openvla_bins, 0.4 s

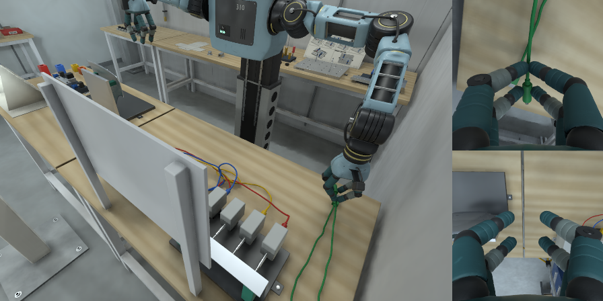R -306 -413 820, -2 77 64, 80 40 -45, 29, tips 19 -23 131, 19 22 131, -19 23 131, -19 -23 131. L 307 118 621, -2 77 64, -97 -18 18, 0, tips 19 8 129, 19 -6 129, -19 -12 131, -19 12 131. Base. Camera 1360, 2 -77 -64

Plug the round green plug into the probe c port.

128 128 128 128 128 128 67 128 128 128 128 128 128 128 128 128 128 128 128 111 120 127 129 86 93 0 128 128 128 128 128 128 128 128 128 128 128 128 128 128 128
